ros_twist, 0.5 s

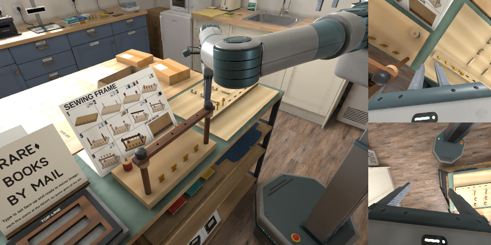R 438 -278 430, 0 0 -100, 0 100 0, 128. L 378 517 177, -1 0 -100, 86 -52 -1, 33. Base. Camera -259 1015 679, 67 -41 -62, -53 -85 -2

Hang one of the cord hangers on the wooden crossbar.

right_twist: {linear: {x: 0.000, y: 0.000, z: 0.000}, angular: {x: 0.00, y: 0.00, z: 0.00}}
right_gripper: {position: 0.128}
left_twist: {linear: {x: 0.052, y: -0.037, z: -0.112}, angular: {x: -0.01, y: 0.00, z: 0.37}}
left_gripper: {position: 0.033}
cmd_vel: {linear: {x: 0.000, y: 0.000}, angular: {z: 0.000}}
